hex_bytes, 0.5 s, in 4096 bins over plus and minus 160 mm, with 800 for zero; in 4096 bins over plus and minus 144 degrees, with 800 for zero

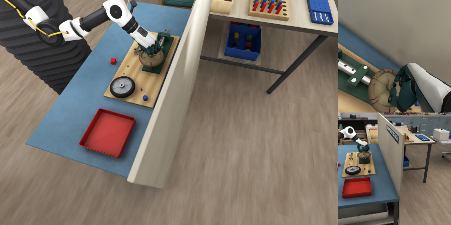R -101 536 597, 0 100 1, 95 0 -31, 7, tips 18 31 107, 18 63 108, 6 43 73, -10 40 63, -21 39 57. Base. Camera 647, -2 89 45, 100 2 0

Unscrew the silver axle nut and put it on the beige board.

8087DA8057FE7FFB49ECA80080080080080080080080880C80180081C7FB7FF815800800800
